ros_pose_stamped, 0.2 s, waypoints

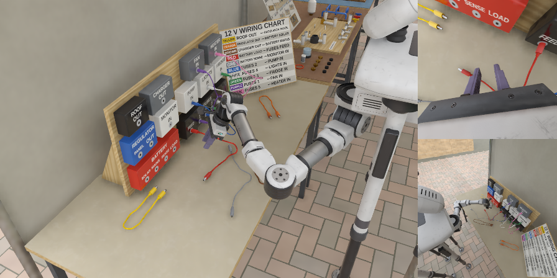R 743 139 119, 44 17 -88, 57 -81 13, 30. Base. Camera 145 1166 1051, 39 -69 -61, -88 -46 -4
pose: {position: {x: 0.7431, y: 0.1388, z: 0.1194}, orientation: {x: -0.920, y: -0.308, z: -0.241, w: 0.012}}
gripper: {position: 0.0297}
base: {forward: 0.0000, left: 0.0000, turn_left: 0.000}

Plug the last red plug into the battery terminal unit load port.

pose: {position: {x: 0.7276, y: 0.1662, z: 0.1118}, orientation: {x: -0.879, y: -0.411, z: -0.226, w: 0.085}}
base: {forward: -0.0001, left: -0.0003, turn_left: 0.000}
